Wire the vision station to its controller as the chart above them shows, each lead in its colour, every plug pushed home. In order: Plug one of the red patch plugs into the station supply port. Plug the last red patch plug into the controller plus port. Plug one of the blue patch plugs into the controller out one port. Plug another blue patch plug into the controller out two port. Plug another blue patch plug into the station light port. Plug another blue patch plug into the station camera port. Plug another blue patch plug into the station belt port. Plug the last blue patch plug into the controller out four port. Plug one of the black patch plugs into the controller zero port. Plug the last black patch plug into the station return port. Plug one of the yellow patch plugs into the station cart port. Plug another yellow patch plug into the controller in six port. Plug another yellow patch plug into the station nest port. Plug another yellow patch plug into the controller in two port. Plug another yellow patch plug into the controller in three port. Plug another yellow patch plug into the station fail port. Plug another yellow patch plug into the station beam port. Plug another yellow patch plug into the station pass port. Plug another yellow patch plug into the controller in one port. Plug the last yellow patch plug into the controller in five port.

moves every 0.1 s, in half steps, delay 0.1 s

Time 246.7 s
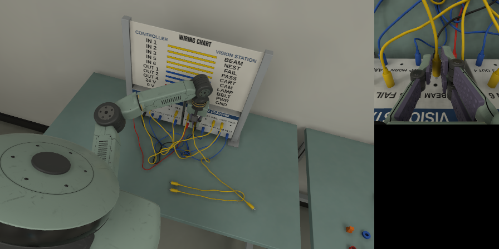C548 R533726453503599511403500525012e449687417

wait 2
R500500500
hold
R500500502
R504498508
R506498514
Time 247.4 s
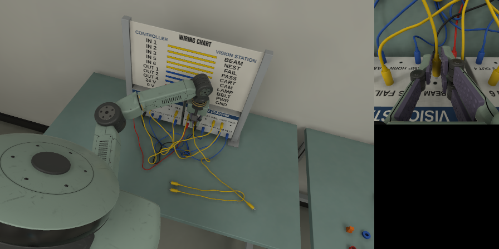C548 R533726454503599512403500525012e449687417

R505498516
R505498516
R505500516
R503500518
R503500516
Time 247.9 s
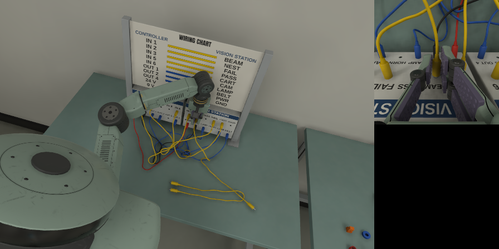C548 R534726458502599511403499525012e452687417

R503500516
hold
R502500510502500498514
R502502506
R500502498
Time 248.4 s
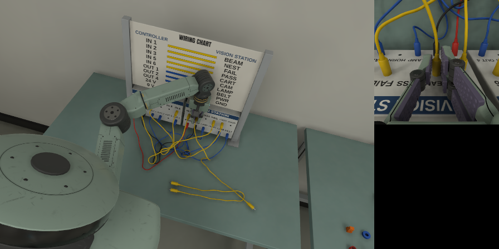C548 R535726460503599511403500526015e454687417

R498500496502500500493
hold
R500500500
hold
hold
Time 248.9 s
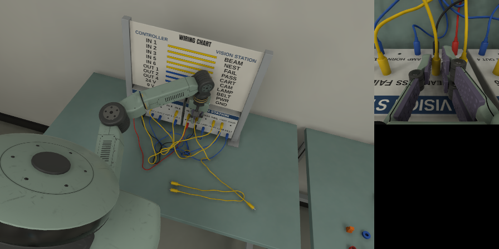C548 R535726459503599511403500526013e453687417

hold
R500500500500500500511
hold
hold
hold
hold
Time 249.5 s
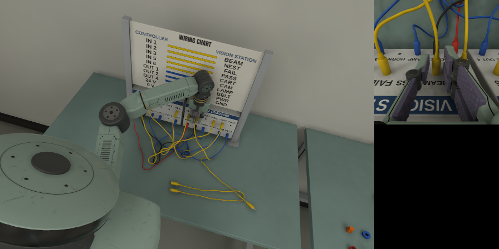C548 R535726459503599512403500526024e453687417

hold
R498488496500498500500
R494466488500496500500
R485458457500480500500
R469468415500452500500
R460494387500428500500
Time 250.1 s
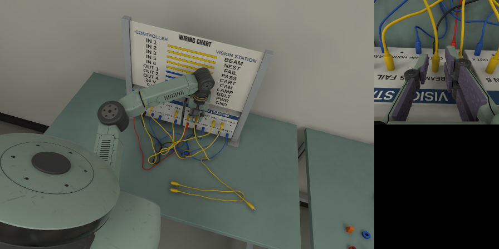C548 R534720455502599512402500519024e451684416

R460522375498416500500
R462544373498408502500
R464558377498406502500
R462564379498404500500
R460562383496410500500
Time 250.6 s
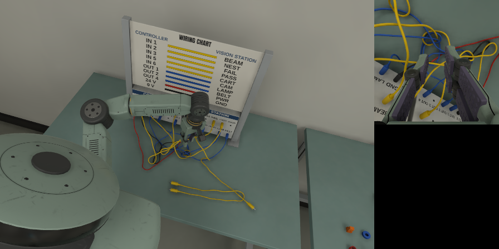C548 R524727424493599511415501447024e438680413

R462558389496418500500
R469552405496432500500
R477544421498448500500
R484532439498464500500
R489520460498478500500
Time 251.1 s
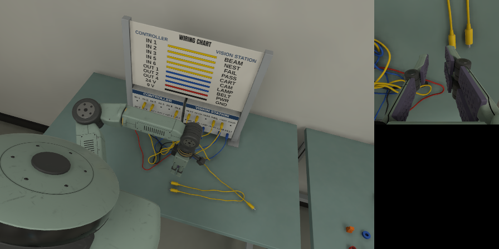C548 R515741398489599505466501406024e433678411

R495508482498490500500e500506502
Re500510504
R500500500498500500500
hold
R504508500
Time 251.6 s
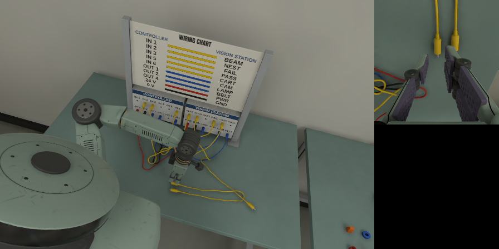C548 R513743393489599503475500403024e432679411

R512520498
R518530497
R518532497500498500500
R514530498
R508524498
